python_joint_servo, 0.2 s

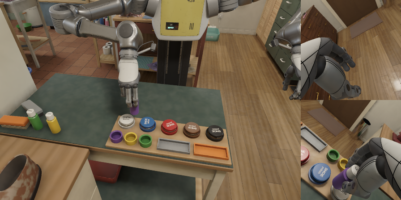R joints 66 65 -69 125 46 -75 80, 641 -211 930, 1 0 -100, 100 -1 1, 26, tips 15 30 134, 25 73 135, 6 72 135, -11 46 60. L joints 98 96 -122 131 41 -43 85, 565 401 922, 0 0 -100, -100 -9 0, 42, tips 14 -21 134, 25 -80 135, 7 -80 135, -12 -81 131. Torso joints 650. Base. Camera 1193 -137 1376, -78 -2 -63, -2 100 0
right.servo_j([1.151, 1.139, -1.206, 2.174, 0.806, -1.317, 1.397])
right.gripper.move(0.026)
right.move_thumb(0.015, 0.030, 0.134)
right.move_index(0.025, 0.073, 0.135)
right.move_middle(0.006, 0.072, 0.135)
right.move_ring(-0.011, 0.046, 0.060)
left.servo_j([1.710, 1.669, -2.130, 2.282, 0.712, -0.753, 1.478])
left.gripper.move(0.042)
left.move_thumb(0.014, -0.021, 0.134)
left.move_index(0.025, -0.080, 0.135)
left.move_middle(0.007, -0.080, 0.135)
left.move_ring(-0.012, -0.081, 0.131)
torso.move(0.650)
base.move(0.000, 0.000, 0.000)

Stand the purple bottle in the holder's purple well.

right.servo_j([1.151, 1.139, -1.203, 2.068, 0.820, -1.255, 1.331])
right.gripper.move(0.012)
right.move_thumb(0.015, 0.047, 0.129)
right.move_index(0.024, 0.064, 0.133)
right.move_middle(0.006, 0.065, 0.133)
right.move_ring(-0.011, 0.045, 0.060)
left.servo_j([1.712, 1.669, -2.130, 2.282, 0.715, -0.754, 1.475])
left.gripper.move(0.043)
left.move_thumb(0.013, -0.021, 0.134)
torso.move(0.649)
